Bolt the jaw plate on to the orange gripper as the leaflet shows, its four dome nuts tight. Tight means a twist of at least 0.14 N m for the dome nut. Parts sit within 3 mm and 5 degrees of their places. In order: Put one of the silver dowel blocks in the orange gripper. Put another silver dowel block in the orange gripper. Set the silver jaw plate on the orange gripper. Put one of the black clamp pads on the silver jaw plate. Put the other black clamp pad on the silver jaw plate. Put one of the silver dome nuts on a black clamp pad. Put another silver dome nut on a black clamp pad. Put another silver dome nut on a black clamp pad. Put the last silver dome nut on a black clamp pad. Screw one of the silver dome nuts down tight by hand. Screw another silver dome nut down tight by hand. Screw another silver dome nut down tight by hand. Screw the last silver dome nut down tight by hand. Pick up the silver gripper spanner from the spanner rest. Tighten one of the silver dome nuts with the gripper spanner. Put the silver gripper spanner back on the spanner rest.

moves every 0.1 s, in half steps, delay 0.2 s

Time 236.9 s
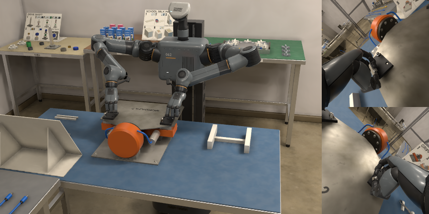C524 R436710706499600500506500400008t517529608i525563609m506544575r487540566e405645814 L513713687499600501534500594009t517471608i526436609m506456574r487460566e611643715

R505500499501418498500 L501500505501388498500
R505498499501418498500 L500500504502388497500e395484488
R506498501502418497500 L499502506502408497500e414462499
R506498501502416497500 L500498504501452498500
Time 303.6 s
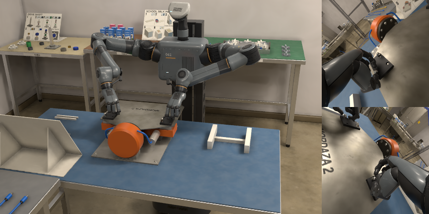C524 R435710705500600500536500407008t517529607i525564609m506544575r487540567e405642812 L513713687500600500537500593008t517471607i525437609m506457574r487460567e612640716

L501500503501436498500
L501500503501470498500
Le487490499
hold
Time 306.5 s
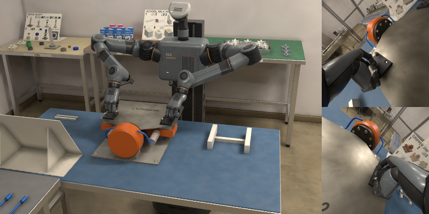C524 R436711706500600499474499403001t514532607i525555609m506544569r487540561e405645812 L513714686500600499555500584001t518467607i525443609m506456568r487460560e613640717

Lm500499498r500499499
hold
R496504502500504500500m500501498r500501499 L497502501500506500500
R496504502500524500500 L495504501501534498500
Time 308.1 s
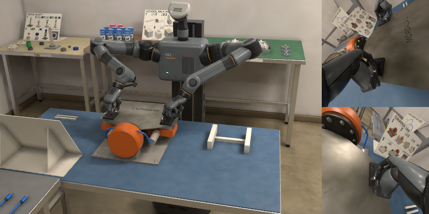C524 R434712707500600500436500423000t514536606i525554608m506545564r486542557e405647805 L511714686500600500596500529002t518467607i525443609m506455564r487458557e614633719

R508494495500480500500t503492502i501510501r500499507 L498504503501550498500t500483492r500499499
R503500495500454500500t503495501m500499504 L500504504503524499500
R498502499501438498500t501499500i500501500
R500500500501434498500 L500504504501502498500
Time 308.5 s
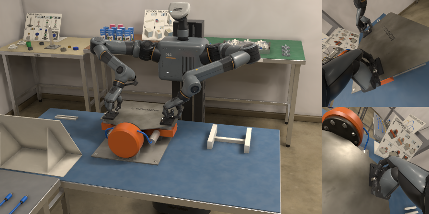C524 R436710707500600500441500419007t517530608i525562609m506544573r487540564e405646806 L511714686499600499599500488002t518468607i525443609m506455564r486458557e612640716

R501498498499434497500
R501500498499434497500 L502504504
R499500497498452499500
hold
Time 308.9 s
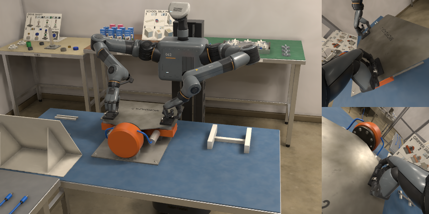C524 R436710706500600500484500401008t518529608i525564609m506544575r487540567e405644813 L511714686499600500599501485001t515467607i525443609m506455564r486457556e612640716

hold
hold
R502506501t500505499i500496500 L500504504501522498500
R501512503i500495500 L500504504501544498500
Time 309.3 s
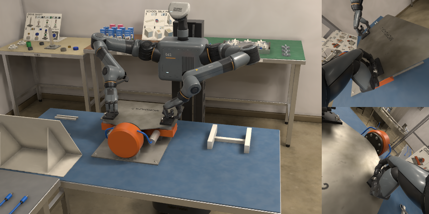C524 R436710706500600499505499400008t518529608i525564609m506544575r487540567e405643814 L511714686499600500599501485001t515467607i525443609m506455564r486457556e612640716

R500510500t500505500i500495500 L500504507501552498500
R500506500503500499500t500498500i500495500 L502504508501548498500e470520484
Ri500496500 L505504508501532498500
R501504503500504500500i500496500
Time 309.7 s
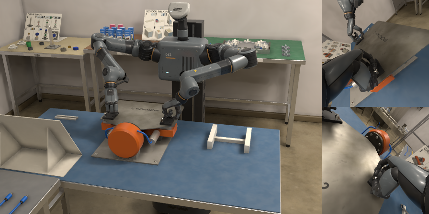C524 R435711706500600499505499400003t517531607i525559608m506544575r487540567e405643814 L510714686499600500592501461000t513464606i525444609m506455564r486457556e608645713

R501504503500524500500t501506498i500497498m500500499r500500499
R500504504502546501500t501513495i499492495m500500497r500500497 Lt506487493i499515490
R499504506501556503500t502518492i499487491e499504483
R498502503501560503500m500500497r500500497
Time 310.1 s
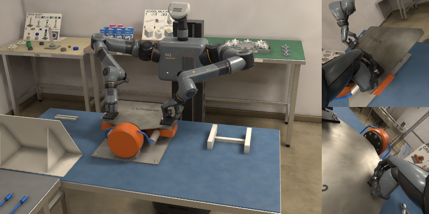C524 R435711706500600499498499400003t517530607i525555608m506544574r487540567e405644814 L510714686499600500586501449000t514465607i525444609m506455564r486457556e605646712

R498502503501560503500t505517492i499485491m500500497r500500497 Lt505493499i499515490
R500502504499556502500m500500497r500500497
R502502504499536502500t507517492i499485491m500500497r500500497
Lt505492497i499516490
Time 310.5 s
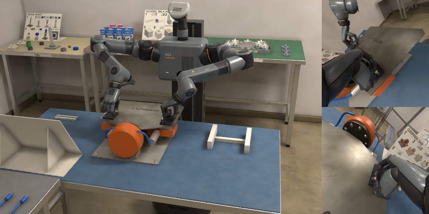C524 R435712706500600500458500409000t514533606i525555608m506544570r487540563e405645809 L509714687499600500586500449000t515455601i525446608m506455564r486457556e605646712

Ri499485491m500500497r500501497 Li499516490
R514500499t504509497i499486492m500500497 Lt505492496i499516490
Lt506492496i499516490
Rt504510495i499486491m500501498r500501498
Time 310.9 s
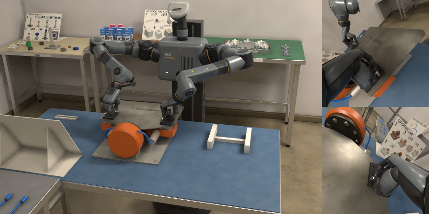C524 R433712707500600499444499417000t515542603i524552607m506544567r487541559e405647807 L508714687500600500586500449000t514453603i524449608m506455564r486457556e605646712

Rt505511495i499485491 Lt506491496i499516489
Rt505511494r500501499
hold
R511498505t504502498i500493495m500500502r500500502 L510504499t504498498i499509493m500500502r500501502
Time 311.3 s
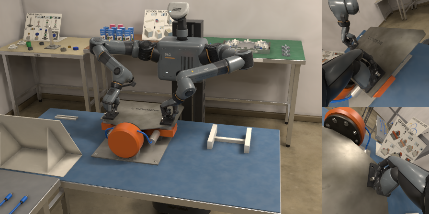C524 R433712706500600499444499417000t515545604i524549607m506545564r487542557e405647806 L508714687500600500586500449000t514453603i524450608m506455564r486457556e605645712

R501496505500500500500t502491503i501505500m500499507r500498506 L500498500500500500500t503510502i500497498m500501507r500503506
R502488504t500484504i501514502r500499507 L500490500t502517505i501487501m500501509r500501507
R502478501t501485504i501514502m500500506 L502480501t502517506i501486502m500500506r500501508
R501474503t502487503m500500505r500499505 L502476504t502514505m500500505
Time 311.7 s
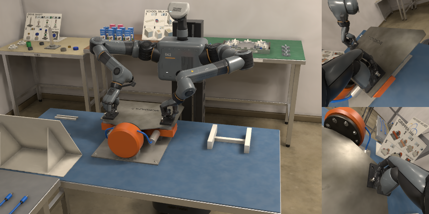C524 R433712706500600500444500417000t514544605i524549607m506544567r487542559e405646807 L508714687500600500586500449000t514454603i524450607m506456567r487459559e604646712

R501476503t503492501 L502476504t503509502
R508484502t502497500 L509486501t503505500
R513494501t501500500 L514498499501500498500t501500499
R510500499 L511504497t500498499
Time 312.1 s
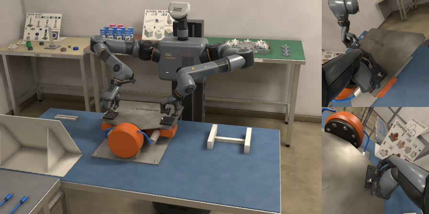C524 R433707707500600499444499417008t517528608i525563609m506544574r487540566e405645808 L508709687499600500586500449009t517472609i525436609m506457575r487460566e605644712

hold
R500500500 L500500500
hold
R502500501 L502500501
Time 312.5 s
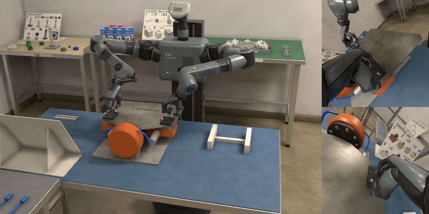C524 R435706707500600499444499417009t518528608i525563609m506544575r487540567e405645807 L510709687500600500586500449009t518472608i525436609m506457575r487459566e606644713

R503500499500498500500 L503500499
R495498492500494500500 L494498494500496500500
R479492480500490500500 L479492488500490500500
R467492470501482498500 L466490479500482500500
